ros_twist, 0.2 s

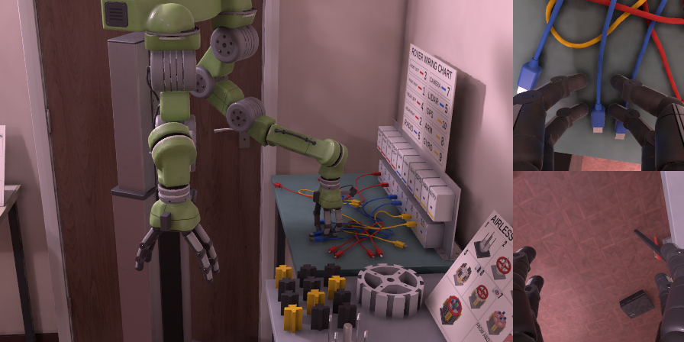R 297 -618 265, 0 0 -100, 100 7 0, 126, tips 18 -74 147, 18 74 147, -18 74 147, -18 -74 147. L 414 134 15, -1 0 -100, 60 -80 0, 22, tips 18 19 146, 18 -19 146, -18 -19 146, -18 19 146. Base. Camera 847 -1629 918, -33 87 -37, 93 36 1

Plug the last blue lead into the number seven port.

right_twist: {linear: {x: 0.000, y: 0.000, z: 0.000}, angular: {x: 0.00, y: 0.00, z: 0.00}}
right_gripper: {position: 0.126}
right_thumb: {thumb_x: 0.000, thumb_y: 0.000, thumb_z: 0.000}
right_index: {index_x: 0.000, index_y: 0.000, index_z: 0.000}
right_middle: {middle_x: 0.000, middle_y: 0.000, middle_z: 0.000}
right_ring: {ring_x: 0.000, ring_y: 0.000, ring_z: 0.000}
left_twist: {linear: {x: -0.010, y: 0.009, z: -0.005}, angular: {x: 0.00, y: 0.00, z: 0.05}}
left_gripper: {position: 0.024}
left_thumb: {thumb_x: 0.005, thumb_y: 0.004, thumb_z: 0.004}
left_index: {index_x: 0.000, index_y: 0.000, index_z: 0.000}
left_middle: {middle_x: 0.000, middle_y: 0.000, middle_z: 0.000}
left_ring: {ring_x: 0.000, ring_y: 0.000, ring_z: 0.000}
cmd_vel: {linear: {x: 0.000, y: 0.000}, angular: {z: 0.00}}
